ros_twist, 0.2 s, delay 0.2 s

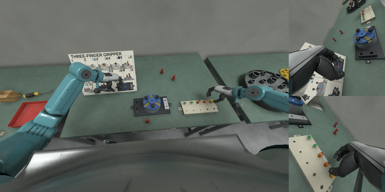R 386 -478 101, 0 0 -100, 95 32 0, 35, tips 15 22 124, 24 72 125, 6 72 125. L 466 139 171, 0 0 -100, -64 76 0, 30, tips 15 -24 124, 24 -70 125, 6 -69 125. Base. Camera 96 -5 650, 53 -4 -85, -8 -100 0

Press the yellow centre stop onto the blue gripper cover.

right_twist: {linear: {x: 0.031, y: -0.022, z: -0.059}, angular: {x: 0.00, y: 0.00, z: 0.00}}
right_gripper: {position: 0.035}
right_thumb: {thumb_x: 0.000, thumb_y: 0.000, thumb_z: 0.000}
right_index: {index_x: 0.000, index_y: 0.000, index_z: 0.000}
right_middle: {middle_x: 0.000, middle_y: 0.000, middle_z: 0.000}
left_twist: {linear: {x: 0.000, y: 0.000, z: 0.000}, angular: {x: 0.00, y: 0.00, z: 0.00}}
left_gripper: {position: 0.030}
left_thumb: {thumb_x: 0.000, thumb_y: 0.000, thumb_z: 0.000}
left_index: {index_x: 0.000, index_y: 0.000, index_z: 0.000}
left_middle: {middle_x: 0.000, middle_y: 0.000, middle_z: 0.000}
cmd_vel: {linear: {x: 0.000, y: 0.000}, angular: {z: 0.00}}
